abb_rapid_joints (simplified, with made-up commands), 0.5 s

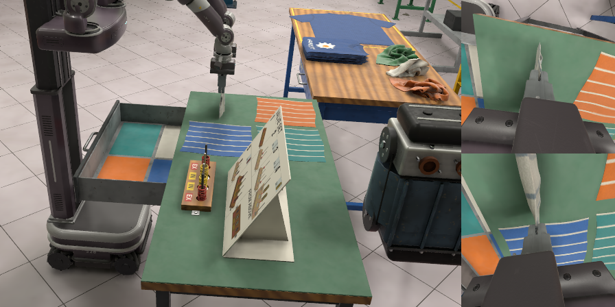R joints -13 61 23 52 0 43 -78, 561 -77 950, 0 0 -100, 100 2 0, 2. L joints -7 76 -12 80 0 36 99, 560 126 948, 0 0 -100, 100 2 0, 2. Torso joints 870. Base. Camera 632 -1913 1732, -1 86 -51, 100 4 6
T_ROB_R: MoveAbsJ [-12.7,61.4,23.2,52.3,-0.2,42.9,-78.2], v10, fine, tool0;
T_ROB_R: g_MoveTo 2.4;
T_ROB_L: MoveAbsJ [-7.3,75.9,-11.9,79.5,-0.4,36.1,98.5], v10, fine, tool0;
T_ROB_L: g_MoveTo 2.4;
Set_torso [869.7];
Set_base [0.0,0.0,0.0];

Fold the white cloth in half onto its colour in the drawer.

T_ROB_R: MoveAbsJ [-12.6,59.6,23.1,53.4,-0.2,44.1,-78.4], v30, fine, tool0;
T_ROB_R: g_MoveTo 0.0;
T_ROB_L: MoveAbsJ [-7.3,74.4,-12.2,80.1,-0.4,37.5,98.6], v30, fine, tool0;
T_ROB_L: g_MoveTo 0.0;
Set_base [0.0,0.2,0.0];
